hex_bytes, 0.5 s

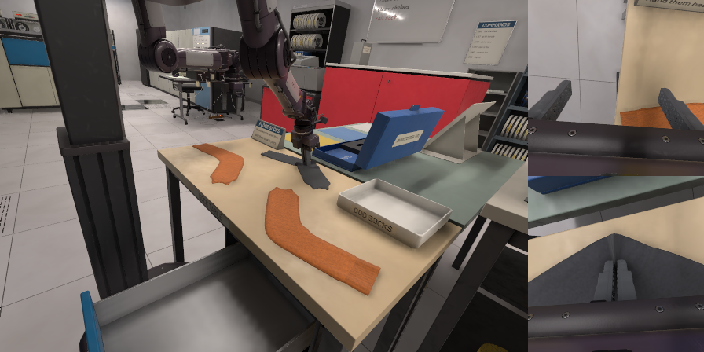R 194 333 888, 25 95 16, 50 1 -86, 3. L -134 208 1151, 0 100 0, 62 0 -78, 110. Base. Camera 530, 4 42 91, 100 -8 0

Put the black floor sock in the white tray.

86C83369584683A7F4FFF8077FE804800800800000800800800
